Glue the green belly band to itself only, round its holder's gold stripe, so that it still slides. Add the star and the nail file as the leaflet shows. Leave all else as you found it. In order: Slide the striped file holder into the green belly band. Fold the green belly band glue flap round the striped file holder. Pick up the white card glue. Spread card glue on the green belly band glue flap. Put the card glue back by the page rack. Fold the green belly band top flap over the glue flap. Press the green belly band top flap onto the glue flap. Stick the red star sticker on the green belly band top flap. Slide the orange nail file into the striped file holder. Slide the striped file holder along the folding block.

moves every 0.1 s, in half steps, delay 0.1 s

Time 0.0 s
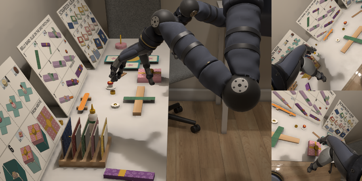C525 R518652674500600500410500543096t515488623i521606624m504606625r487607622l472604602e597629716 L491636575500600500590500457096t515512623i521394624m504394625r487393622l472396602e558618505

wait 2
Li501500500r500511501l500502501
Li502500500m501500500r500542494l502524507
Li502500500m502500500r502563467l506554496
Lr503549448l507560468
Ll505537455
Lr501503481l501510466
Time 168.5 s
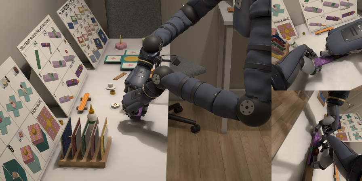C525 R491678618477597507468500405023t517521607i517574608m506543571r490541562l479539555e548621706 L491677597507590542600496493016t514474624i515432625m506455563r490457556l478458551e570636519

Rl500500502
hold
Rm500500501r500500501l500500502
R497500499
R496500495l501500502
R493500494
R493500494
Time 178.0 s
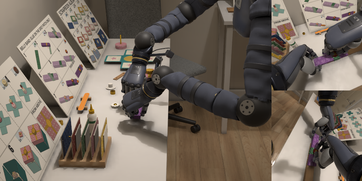C525 R492676617493600502467500406000t518537607i518559610m506543574r490540566l478539560e544618705 L491677597507590542600496493016t514474624i515431625m506455563r490457556l478458551e570636519

Ri500498499
Rt500493500i500505499
Rt499486501i498513499
hold
Ri499507499
Rt500497499
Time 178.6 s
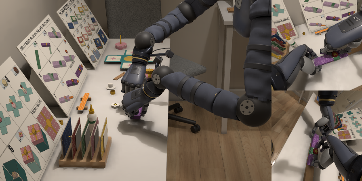C525 R492676617493600502467500406019t517524607i517571608m506543574r490540566l478539560e544618705 L491677597507590542600496493016t514474624i515431625m506455563r490457556l478458551e570636519

Rt500499499
hold
R500498500
hold
R500498500500496500500
R500500500499494498500
R500500500499492498500
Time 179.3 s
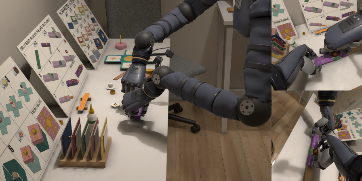C525 R492675617493600502469500405020t517523606i517571607m506543574r490540566l478539560e544618705 L491677597507590542600496493016t514474624i515431625m506455563r490457556l478458551e570636519

R500500500499492498500
R500500500499492498500
R502502499501492497500
R502502499501492497500
R502504499499492496500
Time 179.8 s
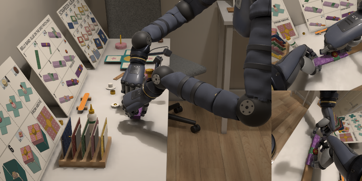C525 R492676617495600501476500403020t517523606i517571607m506543574r490540566l478539560e542616704 L491677597507590542600496493016t514474624i515431625m506455563r490457556l478458551e570636519

R503510503
R505514507
R503510507
R502502506
hold
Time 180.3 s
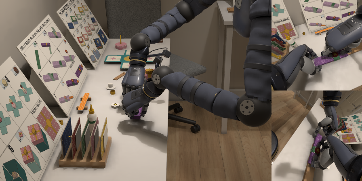C525 R493678618497600501478500402020t517523606i517571607m506543574r490540566l478539560e543617705 L491677597507590542600496493016t514474624i515431625m506455563r490457556l478458551e570636519

R501500502
R500500504
hold
hold
R497500497
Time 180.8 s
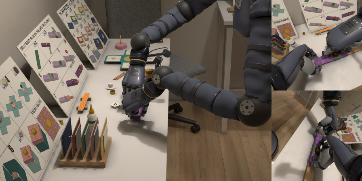C525 R493678619497600500478500402020t517523606i517571607m506543574r490540566l478539560e543617705 L491677597507590542600496493016t514474624i515431625m506455563r490457556l478458551e570636519

R495498493
R492498490
R492500490
R495500493
R496500495
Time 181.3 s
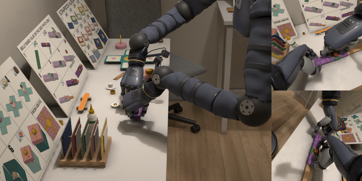C525 R491678617497600501478500402020t517523606i517571607m506543574r490540566l478539560e542617703 L491677597507590542600496493016t514474624i515431625m506455563r490457556l478458551e570636519

Lt501492498
R499498496
R500500496
R500500496
hold
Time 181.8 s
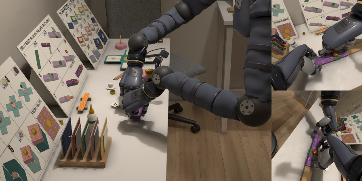C525 R491678616497600501478500402020t517523606i517571607m506543574r490540566l478539560e541617702 L491677597507590542600496493016t514474624i515431625m506455563r490457556l478458551e570636519

hold
R500498500
R501494502
R501488504
R500484504
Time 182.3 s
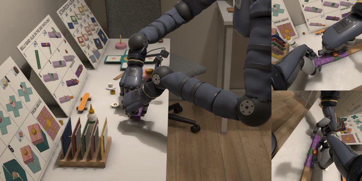C525 R491676616497600500478500402020t517523606i517571607m506543574r490540566l478539560e541617703 L491677597507590542600496493016t514474624i515431625m506455563r490457556l478458551e570636519

R497476510
R496468512500502500500
R489466515500510500500
R482468520500522500500
R473472525499528498500
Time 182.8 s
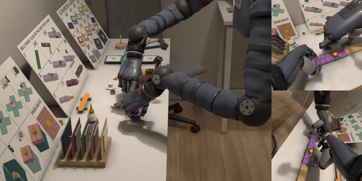C525 R489669620497600501470500404020t517523606i517571607m506543574r490540566l478539560e541614707 L491677597507590542600496493016t514474624i515431625m506455563r490457556l478458551e570636519

R465474527499532498500
R458476529499532498500e495488510
R454480531499532498500e495488509
R452484530499532498500 L500498500
R453486527499532498500 L500496500500498500500
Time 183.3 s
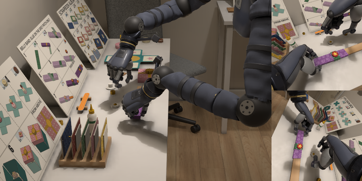C525 R477663627499600500444500417020t517523606i517571607m506543574r490540566l478539560e541611709 L491677597507590542600496493016t514474624i515431625m506455563r490457556l478458551e570636519

R456490524499534498500 L500496500500496500500
R461494522500534500500 L500496500500494500500
R468496517500532500500 L504498499500488500500
R471498514501532502500 L508498499500480500500
R473498513499532503500 L513500499500478500500
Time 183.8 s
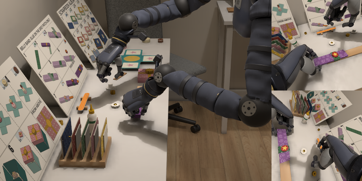C525 R467661633500600500421500439020t517523606i517571607m506543574r490540566l478539560e540612707 L491676597503590543600495503016t514474624i515431625m506455563r490457556l478458551e574638522

R474498510499532503500 L515498500500478500500e528512523
R476500510501532502500 L517500500499476498500e530512522
R475500508501532502500 L518500502500476500500t502492498
R475500508501532502500 L520500501498478501500
R476502505501532502500 L519500499498478501500
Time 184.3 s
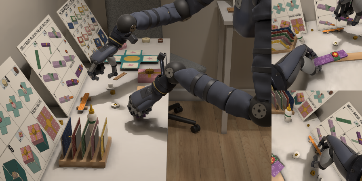C525 R460661635498600500406498465020t517523606i517571607m506543574r490540566l478539560e539615702 L496676597494590542597495524016t515474624i515431625m506455563r490457556l478458551e583642529

R479502502501534502500 L517502500500478500500
R479502502501534502500 L517502500500478500500
R480502499498532501500 L513500501500478500500
R482502498498530501500 L509500501500478500500
R485500500501526502500 L505502502500484500500
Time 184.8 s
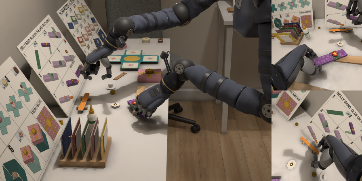C525 R454661635498600499400497495020t517523606i517571607m506543574r490540566l478539560e538618694 L499676597485590540590495543016t516474624i515431625m506455563r490457556l478458551e591644537

R487502499503522501500 L503504501500490500500
R492502497501514502500e492498486 L502504499
R497502497500508500500
R500500500500504500500 L500502500
R500500500 Lt499492499
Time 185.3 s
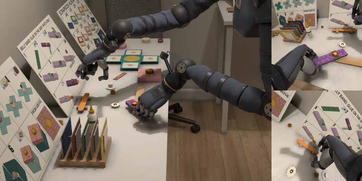C525 R453662635497600500400497508020t517523606i517571607m506543574r490540566l478539560e536618690 L500677597484590540588495547016t516474624i515432625m506455563r490457556l478458551e592644540

hold
hold
hold
Ri500500501
Rt501498505i500504507m499500506
Rt501488514i501516515m499503523
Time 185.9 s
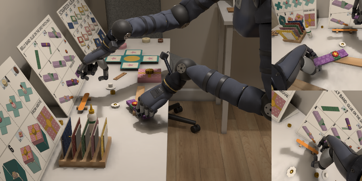C525 R453662635497600500400497508020t517522607i517572608m506543574r490540566l478539560e536618690 L499677597484590540588495547016t514474624i515432625m506455563r490457556l478458551e592644540

Rt501476516i504527515m499526543
Rt498472510i505526508m500557542
Rt500477503i505513502m501557525
Rt498488499i504506499m502533505
Rm501513499
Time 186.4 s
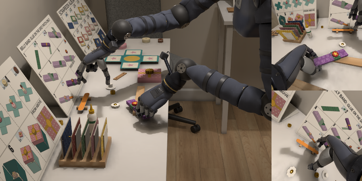C525 R453662635497600500400497508096t517489623i522603625m506599626r490540566l478539560e536618690 L499677597484590540588495547016t514474624i515432625m506455563r490457556l478458551e592644540

Rt498500500
hold
Rt500508501i500493501m500495500
Rt500512501i500484501m500487500
R496500501t500513501i500485501m500487500 Lt501491498
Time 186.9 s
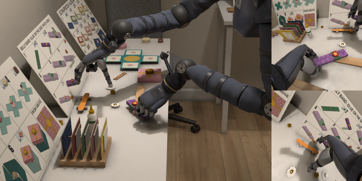C525 R453662635497600500400497508094t515493624i524600625m506602625r490540566l478539560e536618690 L499677597484590540588495547016t514474624i515432625m506455563r490457556l478458551e592644539

R494502500t500512500i500488500m500488500
R489504500t500513500i500488500m500488500
R487506499t500513500i500488500m500488500
R485508500t500512500i500488500m500488500
R485510500t500510500i500495500m500488500
